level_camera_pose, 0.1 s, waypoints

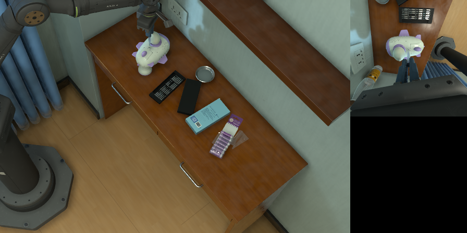R -33 1472 1092, 0 100 0, -42 0 -91, 7. Camera 1701, 4 89 45, 100 -4 0
R492868523500600500458500409007

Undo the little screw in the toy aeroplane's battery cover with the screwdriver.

R492869523500600500482500402000
